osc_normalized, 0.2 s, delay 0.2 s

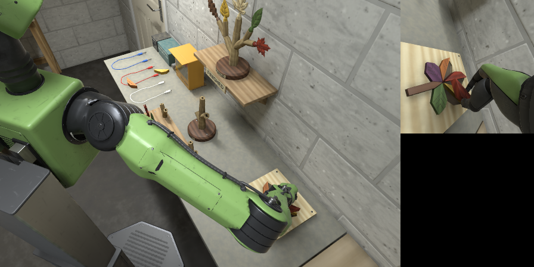R 288 -614 90, -4 -36 -93, 100 -8 -2, 9, tips 14 30 123, 15 64 125, 6 45 63, -10 43 56. Base. Camera -203 -454 986, 60 22 -77, 34 -94 0

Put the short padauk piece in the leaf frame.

[0.001, 0.001, -0.005, 0.000, 0.000, 0.000, 1.00, 0.000, 0.000, 0.000, 0.000, 0.000, 0.000, 0.000, 0.000, 0.000, 0.000, 0.000, 0.000, 0.000, 0.000, 0.000]
